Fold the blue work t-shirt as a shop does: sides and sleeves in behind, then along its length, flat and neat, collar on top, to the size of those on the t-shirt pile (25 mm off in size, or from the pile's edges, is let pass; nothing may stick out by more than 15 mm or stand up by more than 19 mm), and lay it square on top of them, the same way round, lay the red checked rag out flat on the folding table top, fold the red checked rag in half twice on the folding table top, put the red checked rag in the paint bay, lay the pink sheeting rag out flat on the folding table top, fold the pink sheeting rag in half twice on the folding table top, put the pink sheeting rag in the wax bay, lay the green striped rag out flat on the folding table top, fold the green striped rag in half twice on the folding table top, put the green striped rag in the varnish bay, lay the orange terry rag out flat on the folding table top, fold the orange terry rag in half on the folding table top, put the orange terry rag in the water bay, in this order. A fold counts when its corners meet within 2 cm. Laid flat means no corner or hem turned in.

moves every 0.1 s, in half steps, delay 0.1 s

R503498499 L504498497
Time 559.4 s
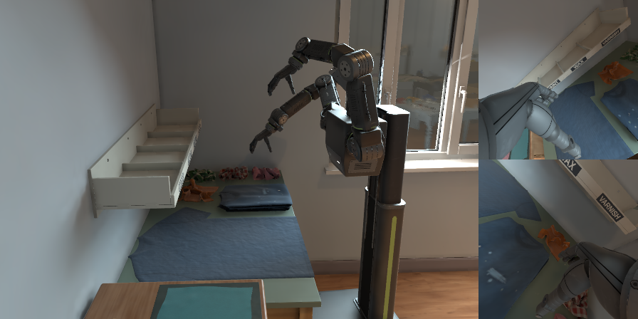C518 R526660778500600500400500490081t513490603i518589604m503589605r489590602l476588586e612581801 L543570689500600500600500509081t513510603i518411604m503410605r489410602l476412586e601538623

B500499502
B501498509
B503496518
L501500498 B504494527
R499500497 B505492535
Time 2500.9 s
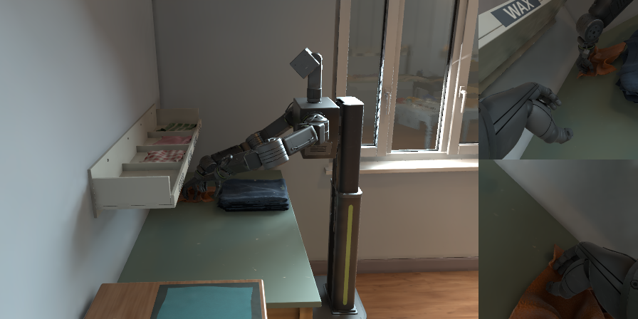C518 R433712749500600500400500501023t513521605i518557605m503557605r489558602l477560592e520652786 L464676682483598512580521443044t512489604i518433605m503432605r489432602l477430592e527610604

R483502485i500503501m500503501
R484502486
R483502485
R483502485m500503501
R484502486
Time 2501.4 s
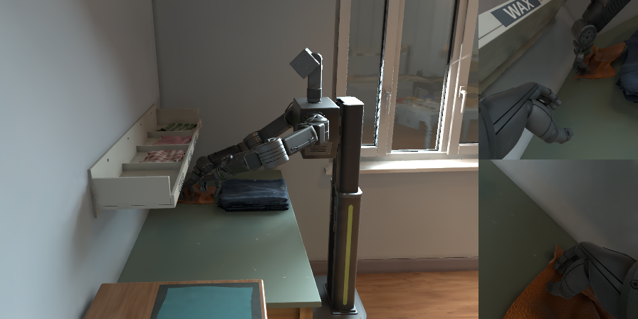C518 R429712745501600500400501501024t513521605i517557605m503557605r489558602l477560592e517650780 L464676682483598512580521443044t512489604i518433605m503432605r489432602l477430592e527610604

R488502488
R491502491 L501498503
R494502495
R497502496i501503500
hold
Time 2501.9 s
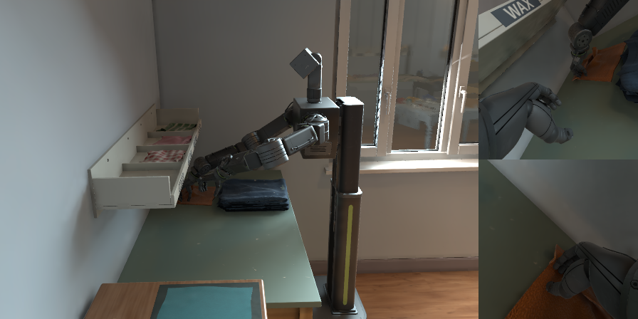C518 R427712744501600500400501501024t513521605i518558605m503558605r489558602l477560592e515648776 L464676682483598512580521443044t512489604i518433605m503432605r489432602l477430592e527610604

hold
hold
Ri500502500 B500502500
B500509500
Ri500501500 B500518500
B500528501
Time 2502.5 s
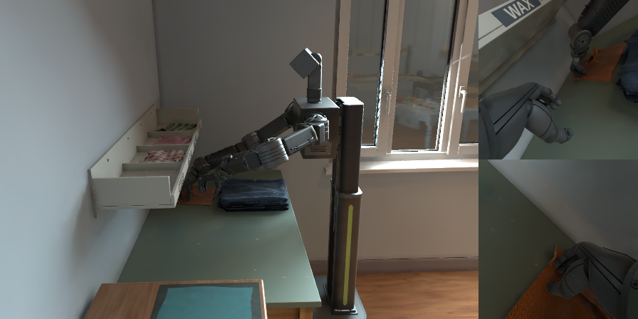C518 R427712742501600500400501501025t513521605i518559605m503558605r489558602l477560592e515648773 L464676681483598512580521443044t512489604i518433605m503432605r489432602l477430592e527610601

Ri500500501r500499500 B500538501
B500546501
B500552501
B500557502
Rm501501501 B500562502
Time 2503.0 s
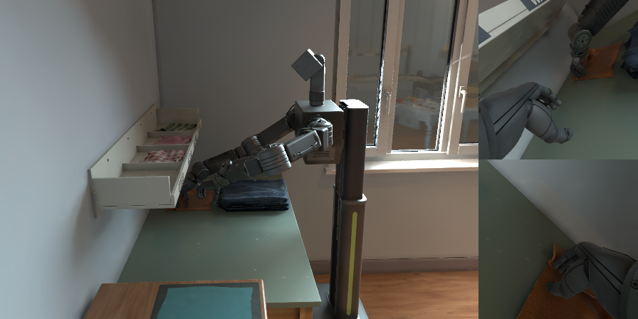C518 R426712718501600500400501500025t513521605i518558606m503559605r489558602l477560592e514648747 L463676657483598512580521443044t512489604i518433605m503432605r489432602l477430592e527610576

Rm501500501 B499565502
Ri501500500 B499565501
Ri501500500 B500564501
Ri500500499 B500563502
Ri499500500 B500559502
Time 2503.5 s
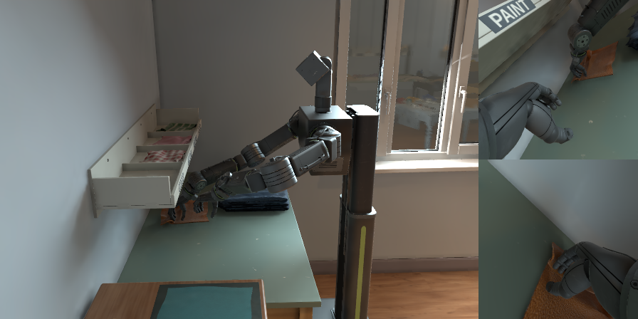C518 R426712683501600500400501500024t513521605i518557605m504558606r489558602l477560592e514648713 L463676621483598512580521444044t512489604i518433605m503432605r489432602l477430592e528610541

B500554501
Rm499500500r500501500 B500547501
Ri500501500 B500540501
B500531501
Rm500501500 B500521501
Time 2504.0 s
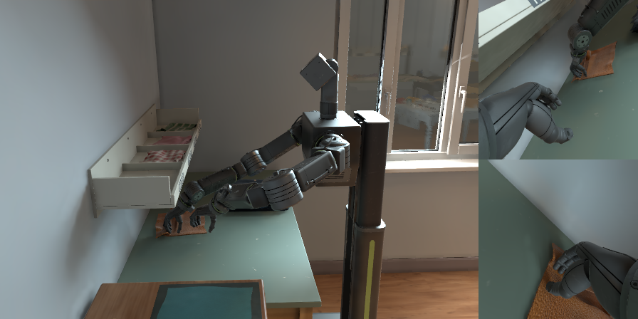C518 R425712656501600500400501499024t513521605i517557605m503557605r489558602l477560592e513648689 L463676595483598512580521444044t512489604i518433605m503432605r489432602l477430592e528610517

B500511500
Ri501502501
hold
hold
hold
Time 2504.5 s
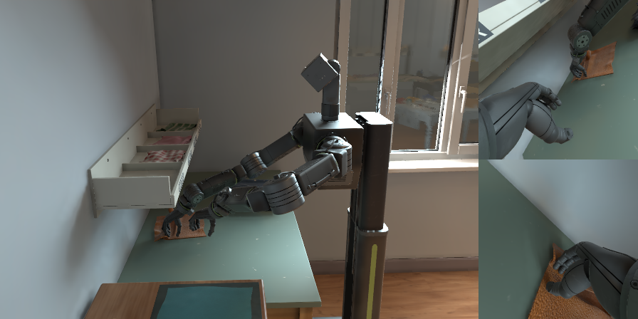C518 R425712652501600500400501499024t513521605i518557606m503558605r489558602l477560592e513648686 L463676592483598512580521444044t512489604i518433605m503432605r489432602l477430592e528610514

hold
R502498501500500500500 L506502496500498500500
R502498501 L512508493498496499500
L521514483499492497500
Ri500502500 L527520475497490496500
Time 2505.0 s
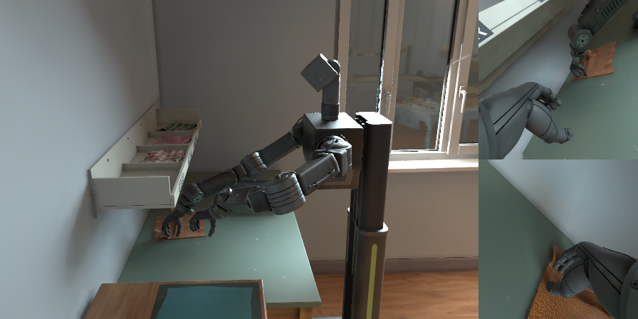C518 R425711652500600500400500499024t513521605i518557606m503558605r489558602l477560592e513648686 L464677590483598511581520445044t512489604i518433605m503432605r489432602l477430592e529611513

Rm501500500 L534526465496486494500
L539532459496484494500
L541532460496484494500
L537530462496486494500
L531524472498490495500
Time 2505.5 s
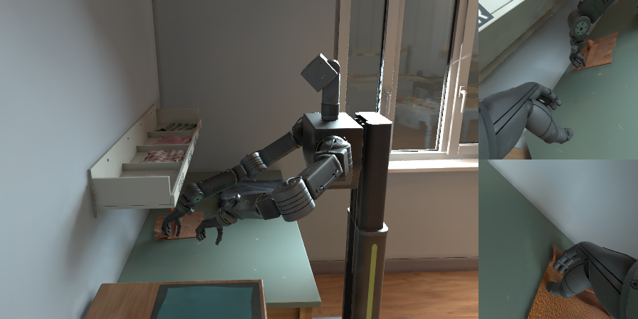C518 R425711652501600500400501499024t513521605i518558605m504558605r489558602l477560592e513648686 L471683583486599508587516453044t512489604i518433605m503432605r489432602l477430592e536614509

Ri500501500m499500501 L521516479497492496500
L514510489
hold
hold
hold
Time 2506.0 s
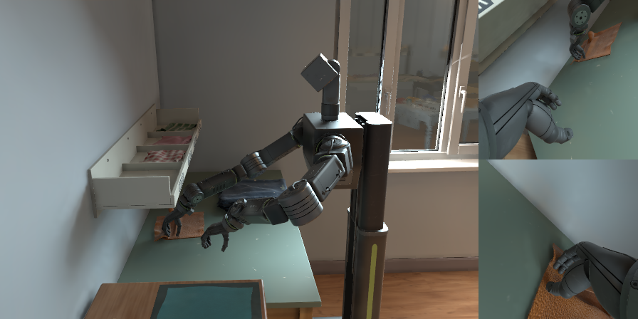C518 R425711652501600500400501499024t513521605i518558605m503557606r489558602l477560592e513648686 L475686579488599506589514457044t512489604i518433605m503432605r489432602l477430592e539615508

hold
R504502497
R506502492m500501500
R509502485500502500500
R511502476500504500500m500500499
R513502468
R514502460500504500500
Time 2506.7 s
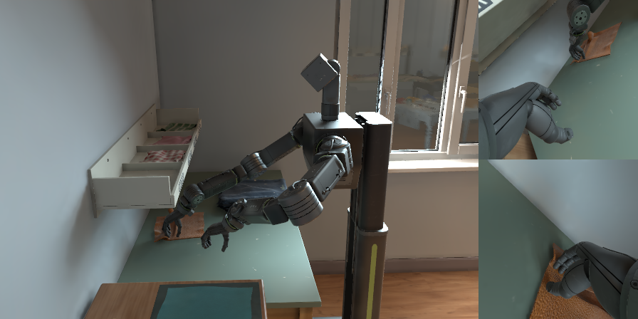C518 R427712649500600500400500501025t513521605i518558605m503558605r489558602l477560592e514649684 L475686579488599506589514457044t512489604i518433605m503432605r489432602l477430592e539615508

R515502458500506500500
R516502457
R517502455500506500500i500500501m501500501
R517502455
R517502455498506499500
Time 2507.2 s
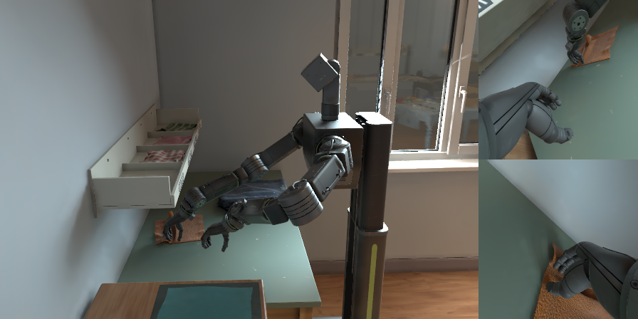C518 R429712641500600501400500504025t513521605i517558606m503558605r489558602l477560592e514650679 L475686579488599506589514457044t512489604i518433605m503432605r489432602l477430592e539615508

R516502457m500499500
R516502457498504499500
R516502457500504500500i501500500
R516502457500504500500
R516502457500504500500i501501499
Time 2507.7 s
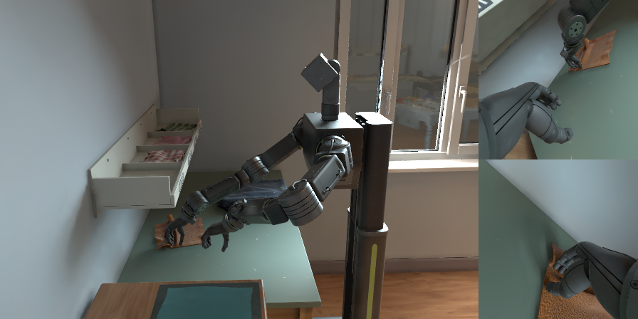C518 R432712632500600500400500508024t513521605i518557606m503558605r489558602l477560592e515650673 L475686579488599506589514457044t512489604i518433605m503432605r489432602l477430592e539615508

R514502456500504500500
R515502454500504500500
R515500454500504500500i500501500
R514500456498504499500
R514502456
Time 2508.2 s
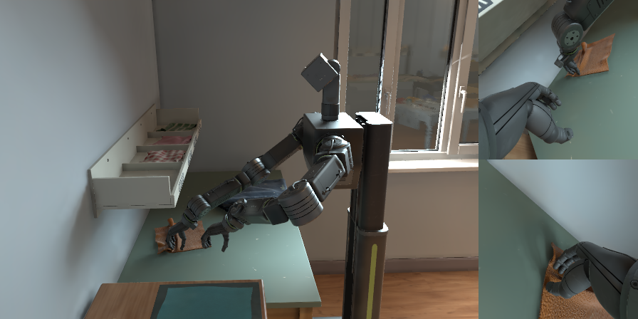C518 R434712622500600500401500511024t513521605i518557605m503558605r489558602l477560592e515649666 L475686579488599506589514457044t512489604i518433605m503432605r489432602l477430592e539615508

R513500458498504499500i500501501
R513500462
R512502466
R511502472500502500500m500500501
R509502480
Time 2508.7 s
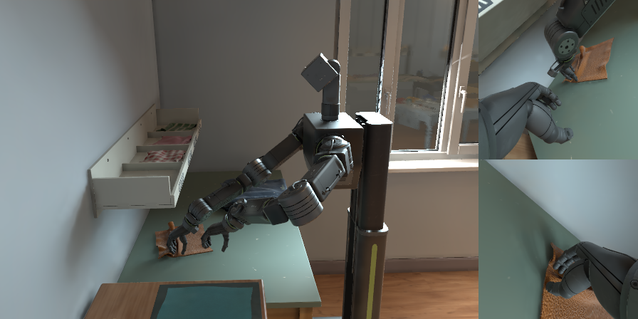C518 R436712615500600500401500513024t513521605i518557605m503558605r489558602l477560592e516647658 L475686579488599506589514457044t512489604i518433605m503432605r489432602l477430592e538615508

hold
hold
Ri500501500m500499500
hold
hold
R504492502t500497500i500505500m500503500r500503500l500503500
